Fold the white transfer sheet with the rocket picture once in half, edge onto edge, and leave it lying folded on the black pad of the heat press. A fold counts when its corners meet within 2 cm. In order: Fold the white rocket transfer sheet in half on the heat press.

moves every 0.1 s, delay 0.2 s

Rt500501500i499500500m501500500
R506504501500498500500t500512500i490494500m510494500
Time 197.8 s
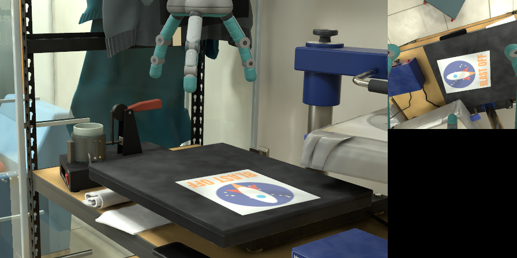C513 R503538536500600500514500599185t500394679i591553679m409553679e412495488

R516512504499494500500
R526521507498491500500t500511499i491495499m509495499
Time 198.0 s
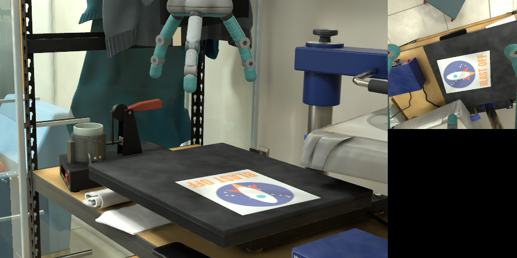C513 R504538537500600500513500599185t500398679i589551679m412551679e413495488

R533528508497488500500t500507499i491495499m509495499
R536533509497486500500t500506500i490494500m510494500
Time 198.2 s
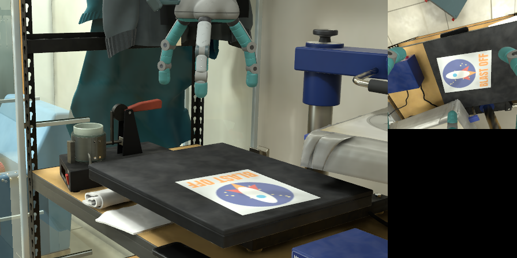C513 R510542538500600499506501600167t500407679i581547679m419547679e417496491

R535535509498486499500t500505500i490494500m510494500
R532536508498487499500t500506500i489494500m511494500
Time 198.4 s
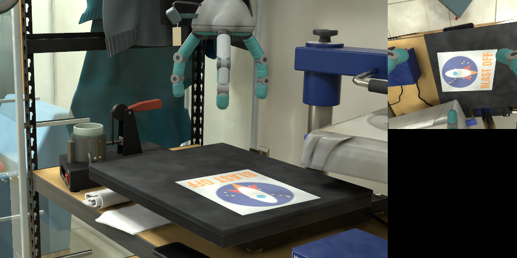C513 R516548539500600496498504600159t500410679i577544679m423544679e420497494

R529539508498487499500t500507500i490494500m510494500
R527542508499487499500t500508500i490494500m510494500
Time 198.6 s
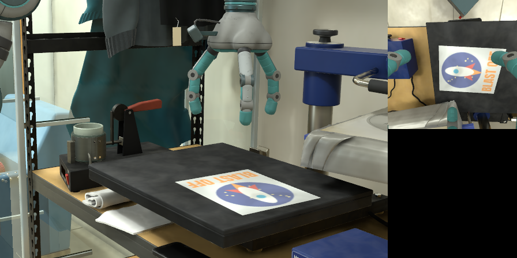C513 R523556541500600495487505599147t500413679i571541679m429541679e426499498

R524542507499487498500t500508500i489494500m510494500
R520544506499487498500t500509500i490494500m510494500
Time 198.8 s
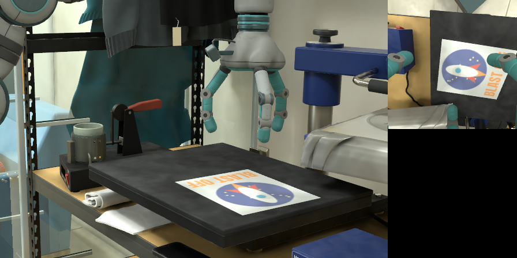C513 R530565543500600493477507597134t500418679i564537679m436537679e432501501

R517546506499487499500t500509500i490494500m510494500
R513542505500489499500t500509500i490494500m510494500
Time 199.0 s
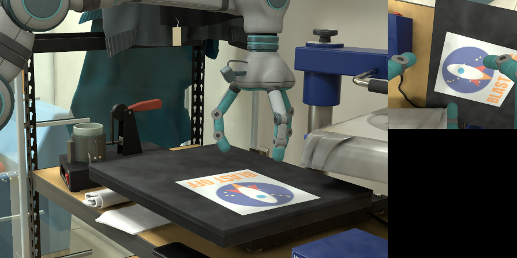C513 R536577544502600492465508593118t500424679i557533679m443533679e437505504

R508535504500492499500t500509500i490494500m510494500
R504524502500494498500t500511500i490494500m510494500
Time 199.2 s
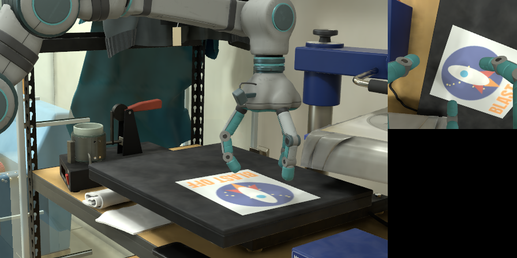C513 R539587546502600492457508590106t500430679i551529679m449529679e440507506

R502517501500496499500t500512500i490494500m510494500
R501508501501498499500t500512500i496497500m505497500
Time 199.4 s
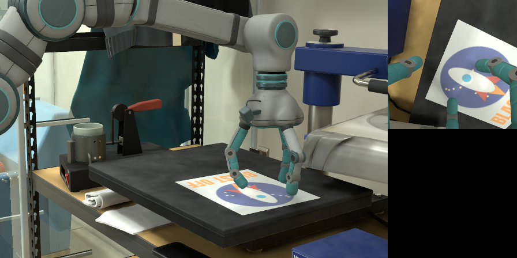C513 R540592546503600492453509588096t500434679i546527679m453527679e441507507

Rt500512500i496498500m504498500
R500500500t500512500i497498500m503498500
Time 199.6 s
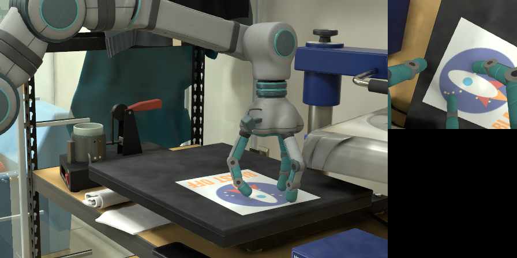C513 R540595546504600492451509587082t500442679i541523679m459523679e441508507

Rt500501500i498499500m502499500
Rt500507498i487492496m513492496
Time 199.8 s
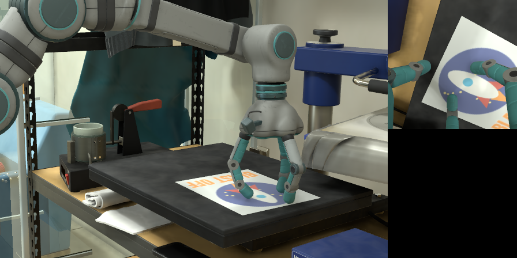C513 R541595546504600493451509587073t500451679i539522679m461522679e441508507

Rt500502500i499499500m501499500
R500503500t500513497i487493495m513493495
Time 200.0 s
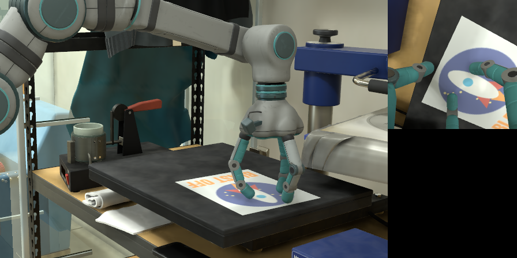C513 R541595546504600493451509587068t500452679i536521678m464521678e441508507

R501508499t500500501i505503502m495503502
R501507498t500500501
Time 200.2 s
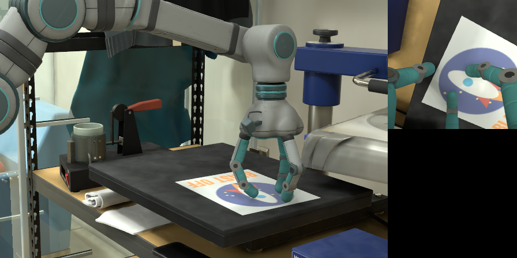C513 R541595546505600493451509587060t500456678i532518677m467518677e441508507

R501502496
R502502490500498500500i507504502m494504502
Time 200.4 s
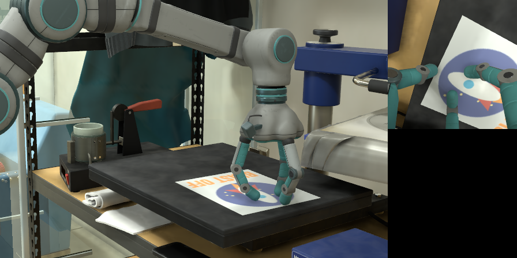C513 R541597546504600493451509587054t500459678i530517676m470517676e442508507

R504502482499496500500i507503502m494503502
R506503474499494500500i507502502m494500501
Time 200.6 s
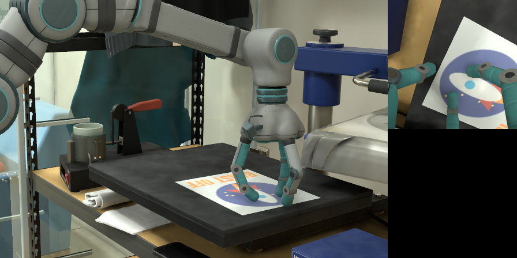C513 R541597545505600493450508586062t500457679i533521678m466522678e441508506

R507504469499493501500i506500502m495498501
R508504467499492501500m497496501
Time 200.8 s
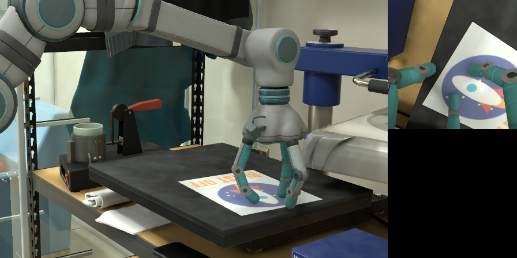C513 R543596540505600494446508584067t500457679i535523678m463525679e441507504

R508504467499492500500i506497502m499495501
R505505474498495500500i505497501m500493500
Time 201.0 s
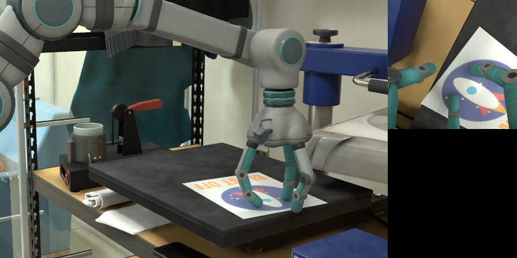C513 R544596533505600495441507581070t500457679i537524679m460526679e441506502

R503505484498497500500m502494500
R502503490501498502500i505496501m503494499
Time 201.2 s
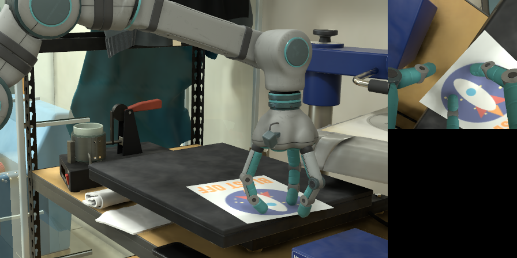C513 R545596528505600495438507578070t500457679i537524679m459524680e441506501

R502501493505499506500
R502501495509501509500i504496500m503497499
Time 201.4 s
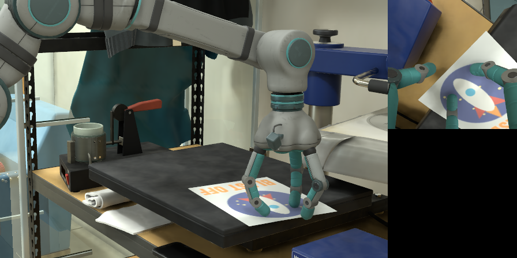C513 R546596526505600495437507577069t500457679i537524679m460521680e441506500

R503501495512502510500m502502500
R503502496514503511500i497500499
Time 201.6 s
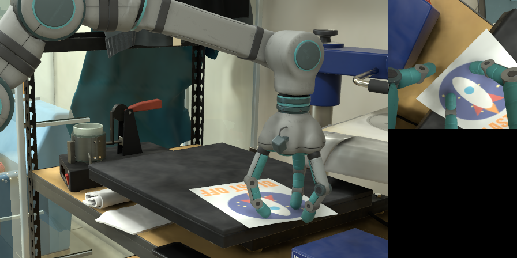C513 R546597525497600503437496578067t500457679i541520680m462518679e445507499

R502503497515503512500i496502499
R500503499515503512500m500501500
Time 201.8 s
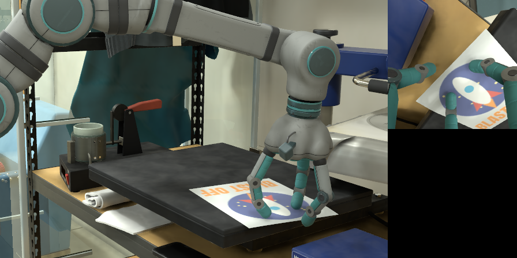C513 R546597524490599514440483578067t500457679i541519679m463520679e450509498

R499503501515503511500
R497504502515503511500i499500500
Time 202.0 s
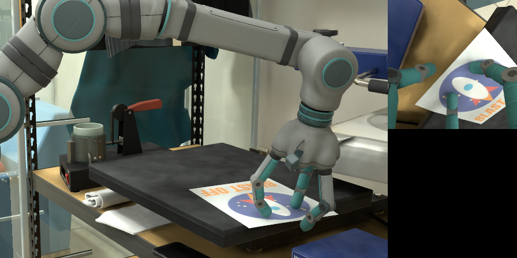C513 R546598524483596522442472577066t500457679i538521679m464520679e452511497

R497504502514502510500
R498503501509501507500
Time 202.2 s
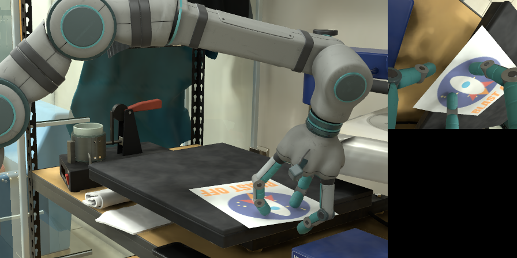C513 R545599525475590536448456573066t500457679i537521679m463521679e459515494

R499501500504501503500
hold
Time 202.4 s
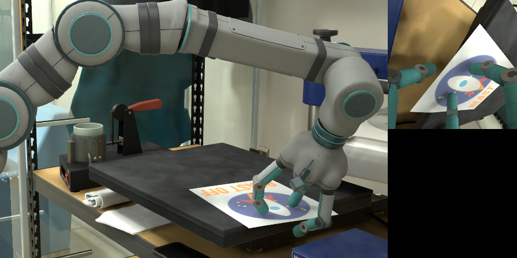C513 R545599526470585543451448570065t500457679i537521679m463521679e462517493

hold
R500499500500504500500t500504500i497499500m504498500
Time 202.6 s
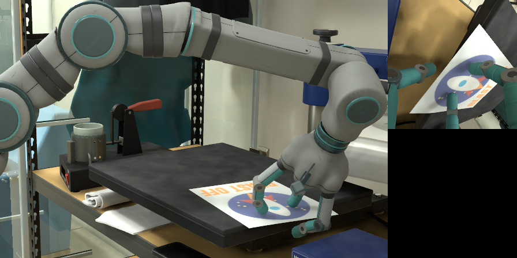C513 R545599526470585544452447570065t500457679i537521679m463521679e462517492

R500497500500509500500t500512500i490494500m511494500
R499496499500509500500t500512500i490494500m511494500
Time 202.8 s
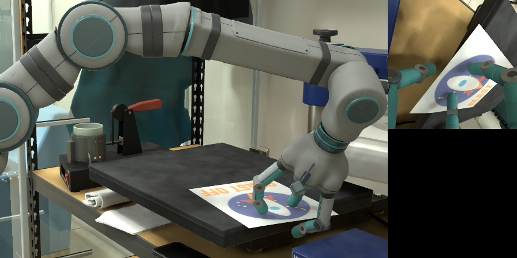C513 R545599526470585544453447570065t500457679i537521679m463521679e462517492

R499495499500506500500t500512500i490494500m511494500
R500495499500504500500t500512500i489494500m512494500
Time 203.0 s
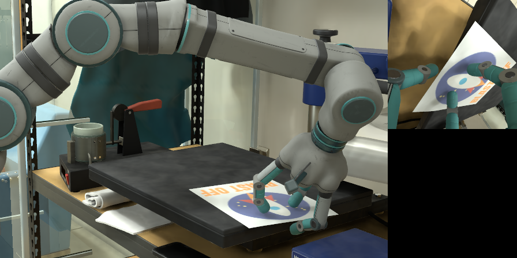C513 R545598526474585546458447574052t500465679i532518679m469518679e460515492

R500494500t500512500i489494500m511494500
R500497500500501500500t500508500i489494500m506497499
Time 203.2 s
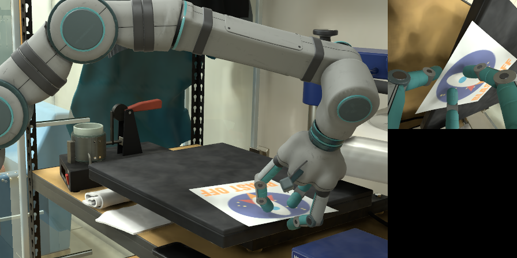C513 R545597526476585547461447575039t500471679i526515679m475514679e458514491

R500499500t500506500i495497500m505497499
Rt500501499i498499499
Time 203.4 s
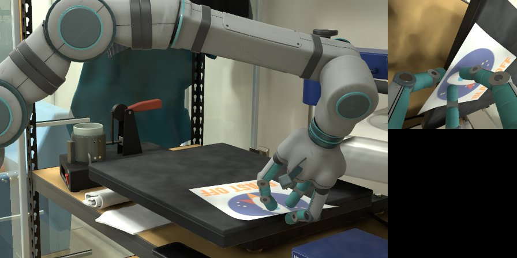C513 R545596526476585548462447576021t500480679i518510679m483510679e458513491

Rt500506497i493496496m509494496
Rt500501499i498499499m501499499
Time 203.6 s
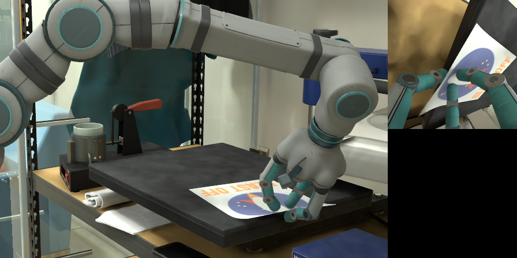C513 R545596526476585548462447576017t500482679i516509679m484509679e458513491

Rt500506498i493496496m506496496
Rt500509496i489494494m510495494
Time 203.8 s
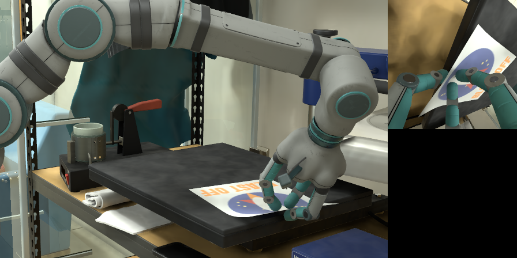C513 R545596526476585548462447576010t500484677i513508677m488507677e458513491

Rt500517490i479488485m520489485
R500499500499500500500t500522485i473484478m526485478
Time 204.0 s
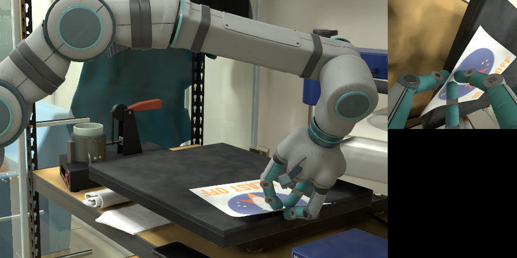C513 R545596526476585548462447576003t500488676i509506675m491506675e458513491

Rt500522485i475484478m524484478
R499498500499500499500
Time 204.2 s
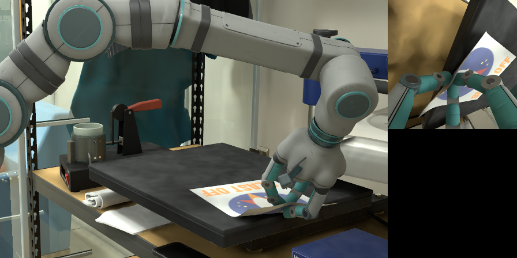C513 R545596526476585547462447576000t500489676i506505674m493505674e458513491

R499495501497500498500
R499491503493500496500
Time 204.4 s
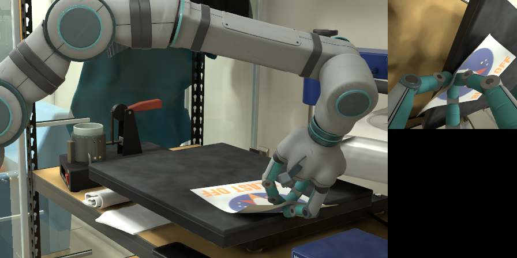C513 R545596526477585547462448576000t500489675i506504674m493505674e457513491

R497487506489500494500
R495483508486500493500
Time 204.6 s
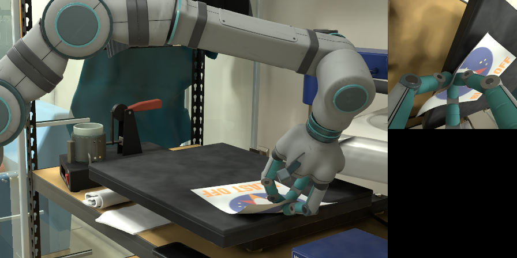C513 R545594526479588543461453579000t500489675i506504674m493505674e455512492

R495482510484500492500
R494482511484500492500
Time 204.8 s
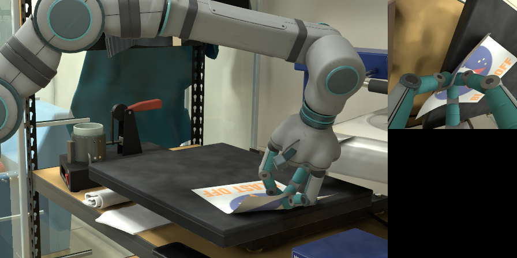C513 R544592527482592536459460582000t500489675i506504674m493505674e453510493

R494484512484500492500
R493485513483500492500
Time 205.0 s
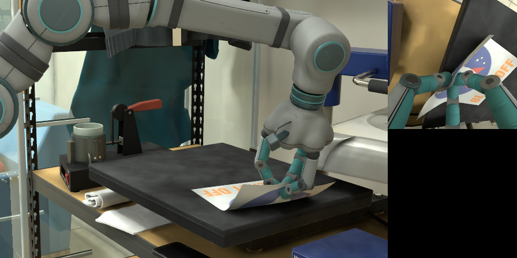C513 R543588529488596524457473586000t500490675i506504674m493505674e448508495

R492487515483500491500
R492488516484500491500
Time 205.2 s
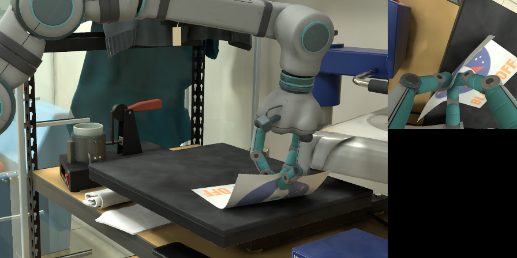C513 R541584532495599509456490589000t500490675i506505674m493505674e442505499

R491489517484500492500
R491491517484500492500
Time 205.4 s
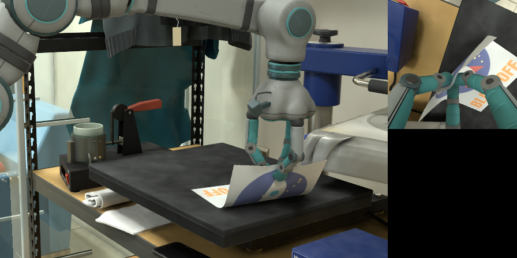C513 R540582534500600500456500590000t500490675i506505674m493505674e440505500

R491493518484499492500
R490495518484499492500
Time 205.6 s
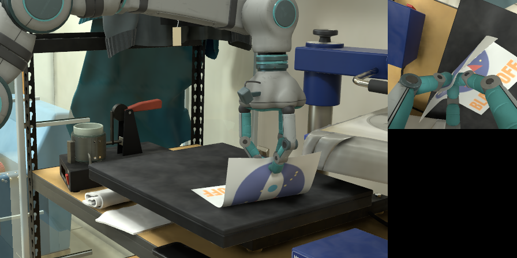C513 R539579538506599487456514589000t500490675i506505674m493505674e437504502

R490497519484500492500
R490498519484500491500
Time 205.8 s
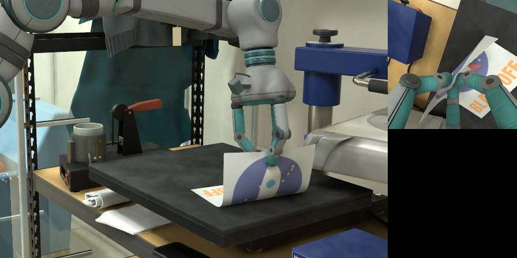C513 R537578541512596476457527586000t500490675i506505674m493506674e435504505

R490501519484500492500
R490503519484500492500
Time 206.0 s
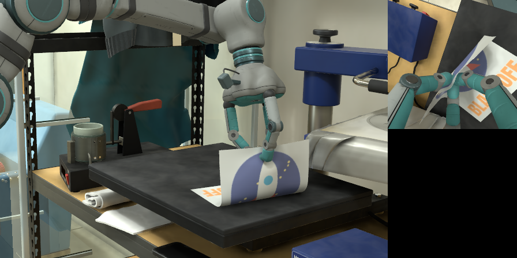C513 R535577545518592464459540582000t500490675i506505674m493506674e434505508

R489506521484500492500
R487508524484500491500
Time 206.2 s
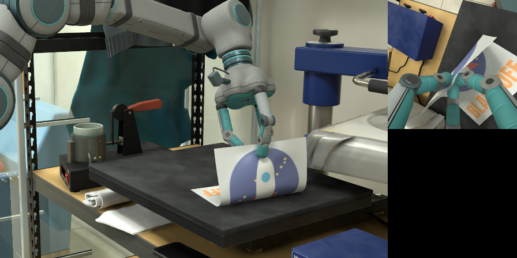C513 R533577550525583450463555574000t500490675i506505674m493506674e434507515

R487512526484500492500
R487517526484500492500
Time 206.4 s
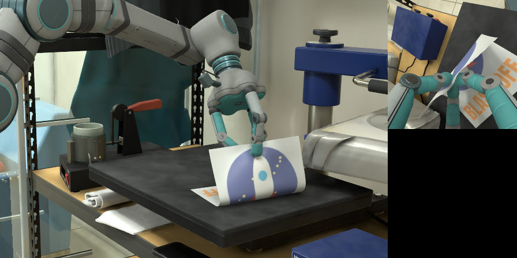C513 R531578553528577443466564569000t500490675i506505674m493506674e434509517

R488519522487500493500
R490518517491500496500
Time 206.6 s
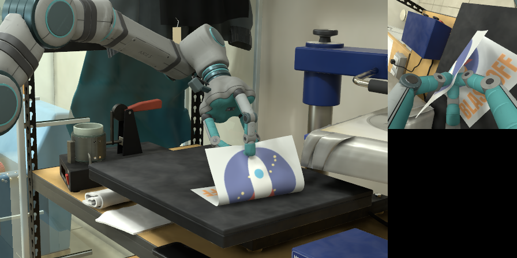C513 R527582561534565432471576558000t500490674i506505674m493506674e435514527

R494512510495500498500t500520487
R498506504
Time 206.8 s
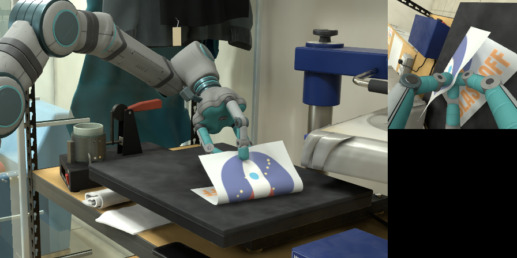C513 R525585564536559428474581553000t500490674i506505674m493506674e435518532

hold
hold
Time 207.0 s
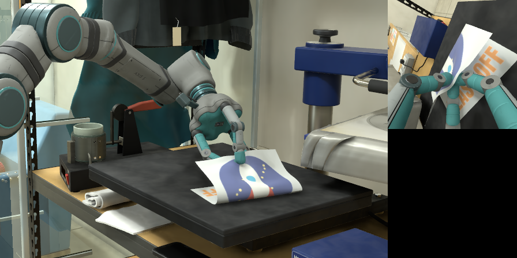C513 R525587566537557427474582551000t500490674i506505674m493506674e435519534

hold
hold
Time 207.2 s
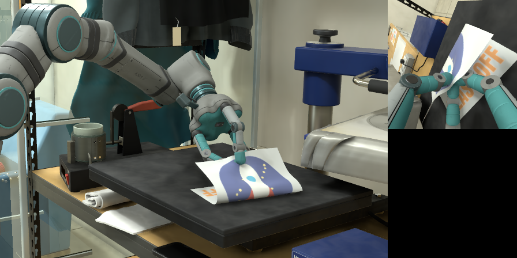C513 R525587565537558427474582551000t500490674i506505674m493506674e435519534

hold
R498510505
R496520510
R496522509
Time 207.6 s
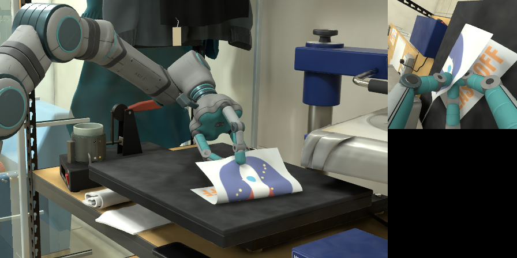C513 R525587566537558427474582552000t500490674i506505674m493506674e435519534

R497517506
R499509503
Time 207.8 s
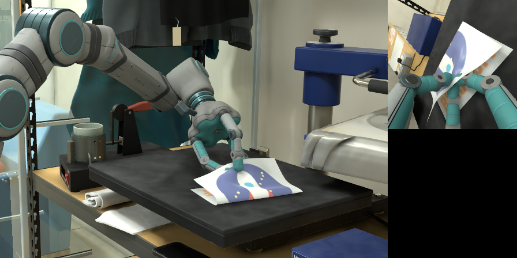C513 R524593568537557427474582551000t500490674i506505674m493506674e436522537

R500503501
hold
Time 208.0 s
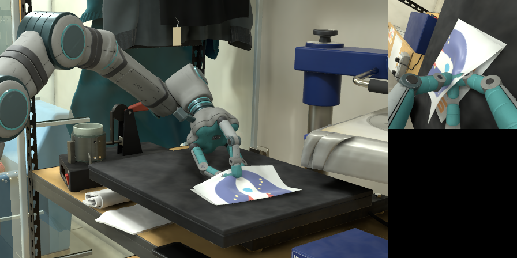C513 R523596569537557427474582551000t500490674i506505674m493506674e436523537

hold
hold
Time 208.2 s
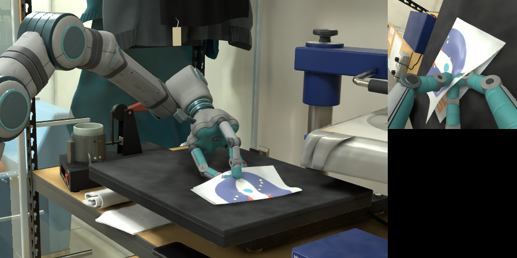C513 R523596569537558427474582551000t500490674i506505674m493506674e436523538

hold
R499495501503500502500t500517489i478486481m522485481
